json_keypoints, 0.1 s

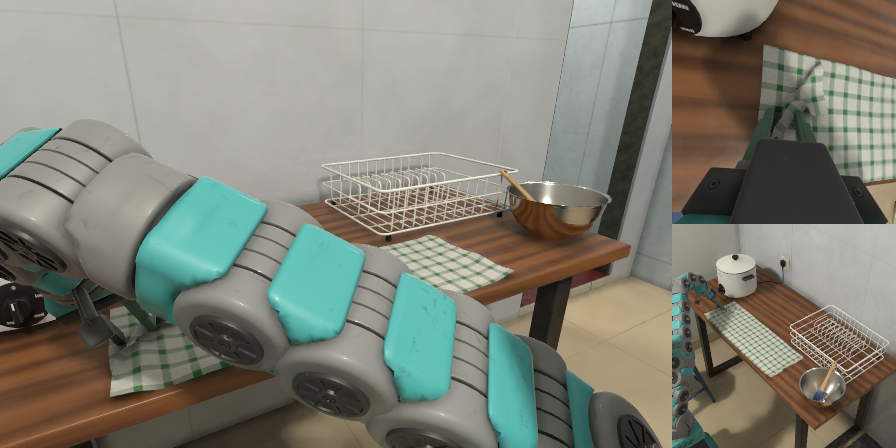R 596 393 21, 49 -23 -84, -1 -97 26, 30. Camera 61 345 341, 84 -42 -34, -45 -89 -1
{"arm": {"points": [538.2, 420.5, 122.9, 596.6, 417.5, 15.1, 596.3, 369.3, 27.9]}}

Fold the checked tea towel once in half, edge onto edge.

{"arm": {"points": [538.0, 421.7, 122.8, 595.9, 418.7, 14.7, 595.7, 370.0, 27.7]}}
